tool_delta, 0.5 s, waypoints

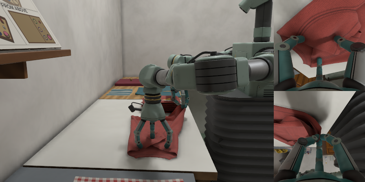R 215 296 1095, 5 85 -53, 89 -28 -36, 0, tips 0 -6 148, 7 5 148, -8 4 148. L 53 350 801, 0 100 0, 2 0 100, 90, tips 0 53 146, 45 -26 146, -46 -26 147. Base. Camera 368, 0 20 98, 100 2 0

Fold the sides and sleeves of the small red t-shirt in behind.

R502480487510501526531t500525483i470481474m529483476 L500500501500500500499t500500501i500500501m500500500 B500500500
